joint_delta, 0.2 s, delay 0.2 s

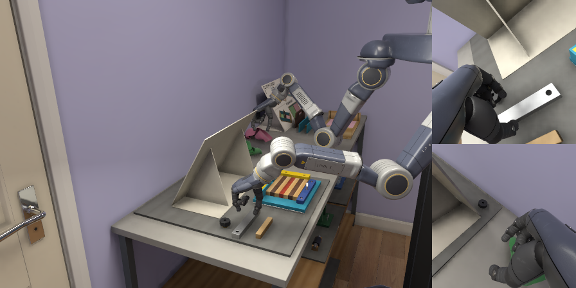R joints 43 33 15 99 23 -104 -16, 421 -487 164, 11 24 -97, 91 -42 0, 26, tips 15 18 125, 15 75 125, 6 43 74, -10 40 66, -21 39 60. L joints -10 46 -5 57 20 -69 -27, 637 17 63, 0 0 -100, -77 64 0, 25, tips 15 -19 124, 15 -74 125, 6 -43 74, -10 -40 66, -21 -39 60. Torso joints 632. Base. Camera 903 924 596, -18 -93 -32, -98 20 -4

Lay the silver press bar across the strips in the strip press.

R500500500500500500500501t500500500m500500500r500500500l500500500 L499495500487501517494501t500500500i500500500m500500500l500500500 B500500500
